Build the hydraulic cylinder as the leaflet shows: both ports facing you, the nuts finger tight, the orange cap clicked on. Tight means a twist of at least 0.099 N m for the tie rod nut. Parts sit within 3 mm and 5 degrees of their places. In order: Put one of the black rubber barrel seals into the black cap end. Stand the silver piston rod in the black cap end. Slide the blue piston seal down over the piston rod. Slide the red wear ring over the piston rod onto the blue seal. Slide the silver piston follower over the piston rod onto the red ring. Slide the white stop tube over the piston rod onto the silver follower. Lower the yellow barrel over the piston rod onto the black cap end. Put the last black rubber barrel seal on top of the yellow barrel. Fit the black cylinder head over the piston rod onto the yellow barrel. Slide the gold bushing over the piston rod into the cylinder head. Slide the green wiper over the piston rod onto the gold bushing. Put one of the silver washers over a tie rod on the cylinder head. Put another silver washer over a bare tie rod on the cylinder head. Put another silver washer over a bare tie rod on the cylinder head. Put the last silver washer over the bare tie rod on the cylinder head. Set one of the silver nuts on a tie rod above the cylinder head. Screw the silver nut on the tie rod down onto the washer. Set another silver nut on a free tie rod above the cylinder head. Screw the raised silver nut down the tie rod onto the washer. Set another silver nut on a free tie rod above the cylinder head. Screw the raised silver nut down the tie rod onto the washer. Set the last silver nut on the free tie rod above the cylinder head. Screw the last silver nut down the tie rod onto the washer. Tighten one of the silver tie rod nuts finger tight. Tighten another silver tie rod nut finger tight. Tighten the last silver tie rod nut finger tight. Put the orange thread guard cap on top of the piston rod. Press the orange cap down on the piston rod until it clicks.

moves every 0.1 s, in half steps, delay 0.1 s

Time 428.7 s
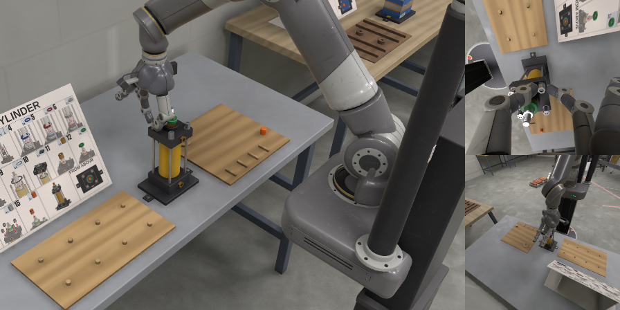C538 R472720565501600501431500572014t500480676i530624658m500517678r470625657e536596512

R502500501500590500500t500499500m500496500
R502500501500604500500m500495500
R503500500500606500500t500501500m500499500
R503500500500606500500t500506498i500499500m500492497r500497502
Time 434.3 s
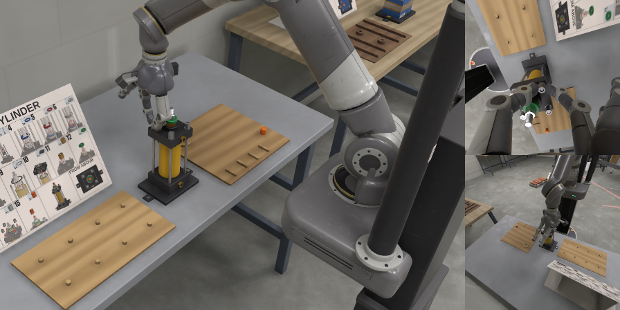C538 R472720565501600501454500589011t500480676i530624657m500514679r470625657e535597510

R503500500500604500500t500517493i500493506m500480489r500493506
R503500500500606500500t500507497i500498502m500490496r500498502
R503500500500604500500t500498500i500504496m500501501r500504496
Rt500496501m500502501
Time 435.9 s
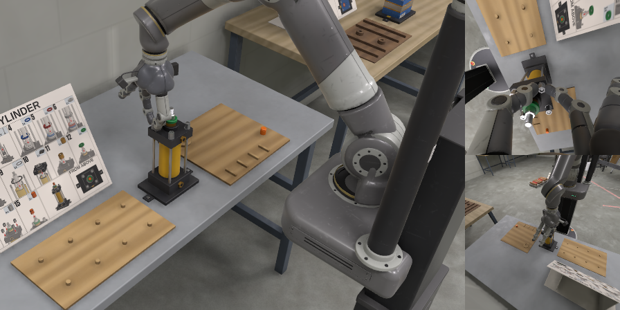C538 R472720565501600500454500589009t500481676i530625657m500514679r470625657e535597510

R503500500500604500500t500514494i500491507m500479490r500492507
R501498498500604500500t500507498i500498502m500490496r500498501
R501498498500604500500t500499501i500506495m500501501r500505496
R501498498500556500500t500498500m500502500
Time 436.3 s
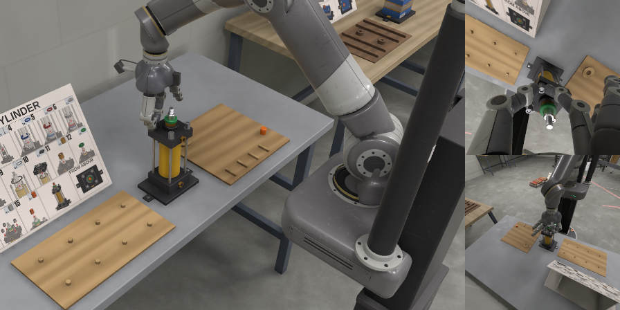C538 R472721565501600499534500594007t500482676i530617663m500513678r470618663e530599504

R500500500500468500500t500497500m500503500
R499500502500410500500t500496500i500501499m500503500
R499498502500396500500t500496500m500503500
R500500500500394500500t500499500m500504500
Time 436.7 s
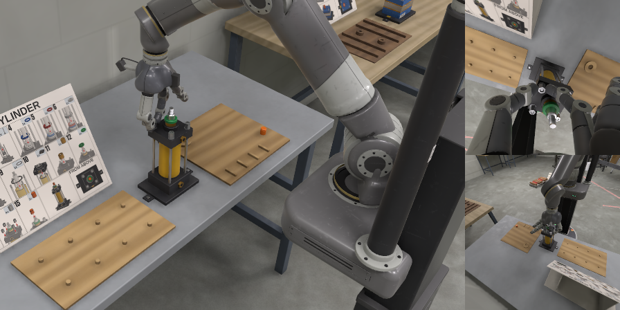C538 R472720565501600500526500596014t500479676i530624658m500516678r470622660e531598505

R498500499500394500500i500501499r500502498
R500500500500396500500t500506500m500494500e514494521
R500500500500396500500m500494500
R498500499500444500500t500506500m500494500r500503497
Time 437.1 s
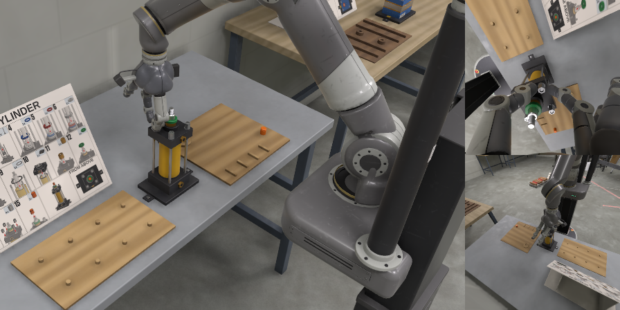C538 R472720565501600501447500585017t500478676i530624657m500519678r470622660e535596511

R502498501500532500500t500501499m500498499
R502500501500590500500t500506497i500498502m500491496r500502498
R500500500500604500500t500511495i500494505m500483492r500498501
R500500500500606500500t500515494i500493506m500478490r500495504
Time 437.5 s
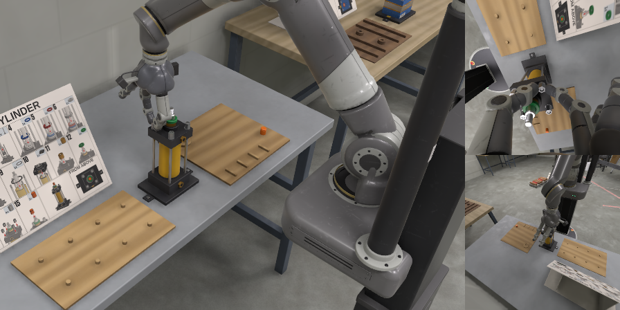C538 R472720565501600501454500589009t500481676i530624657m500514678r470621660e535597511

R500498500500606500500i500492506r500493505
R501498498500604500500t500507497i500499501m500490496r500501500
R501498498500604500500t500499500i500505496m500501500r500507495
R500498500500580500500t500498500m500502500
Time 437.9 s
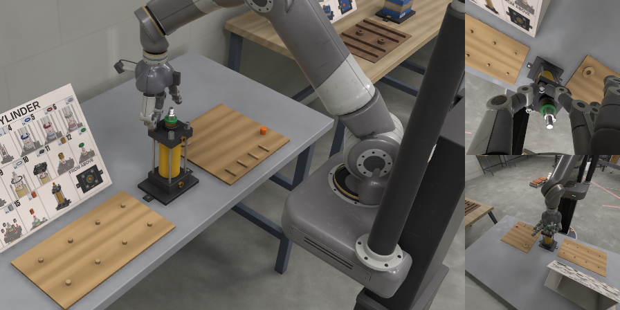C538 R472720565501600499534500594007t500482676i530617664m500513678r470610669e530598504

R500498500500536500500t500497500m500503500
R500500500t500496500i500501499m500503500
hold
Rt500499500m500503500r500501499
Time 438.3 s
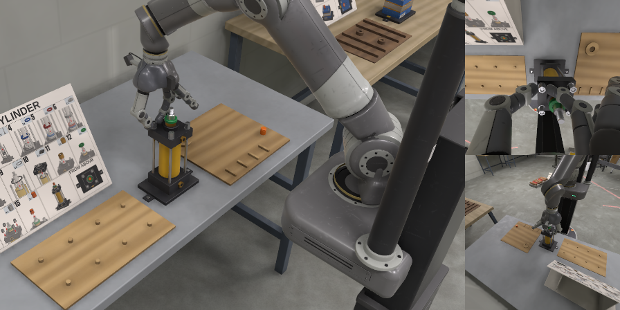C538 R472720565501600499566500575015t500478676i530622660m500517678r470619662e528599501

R500500500500476500500i500502498r500503497
R500500500500432500500m500502500r500504496
R502500501500402500500i500502498r500504496
R502498501500396500500r500503497
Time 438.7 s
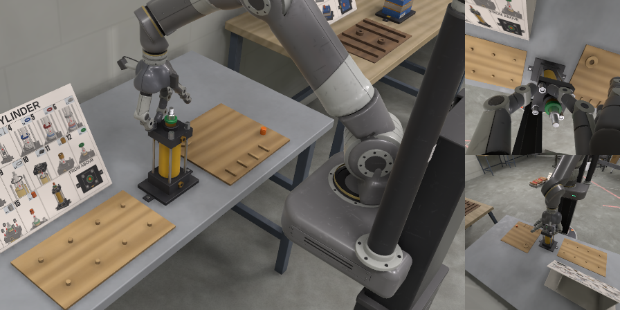C538 R472720565501600499536500593018t500478676i530623658m500520678r470622659e530599504

R500500500500396500500e517494524
R498500499499396502500
R498500499499396502500t500505500m500495500r500501500
R500498500500396500500
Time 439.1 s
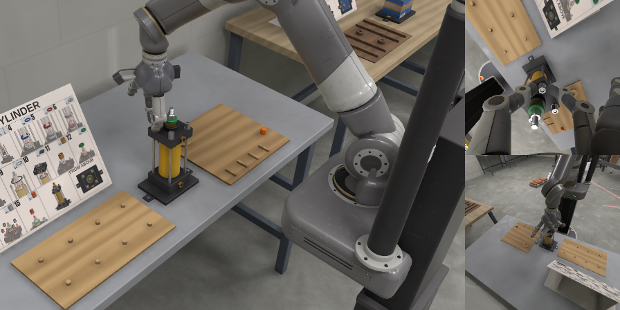C538 R472720564501600500456500590018t500478676i530624657m500520678r470624657e534597510

R500500500500444500500t500505500m500495500
R499500502500532500500t500499500m500495500
R502500501500590500500t500503499m500495498
R500500500500604500500t500509497i500495505m500488495r500497503
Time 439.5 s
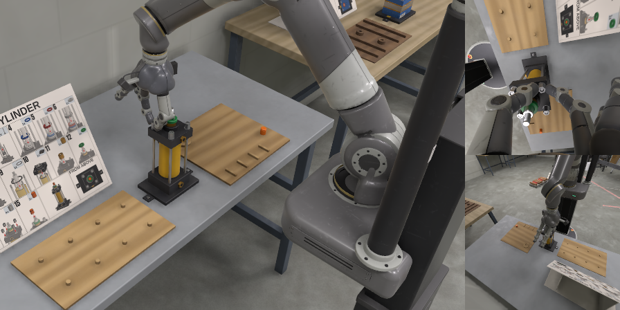C538 R472720565501600500445500584011t500480676i530624657m500515679r470625657e536596512

R502500501500606500500t500515494i500493506m500482491r500493506
R503500500500606500500t500515494i500493506m500481491r500491507
R503500500500604500500t500507497i500499501m500490496r500498501e476510466
R503498500500604500500t500499500i500505496m500500501r500507494
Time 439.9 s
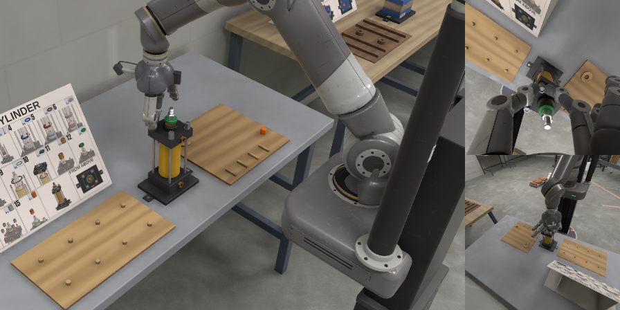C538 R472720565501600499525500597007t500483676i530618663m500513677r470614666e532598506

R500498500500556500500t500497500m500502500
R500500500500468500500t500496500m500503500r500507494
R500500500500410500500t500496500m500504499r500505496
R499500502500394500500t500498500m500503500
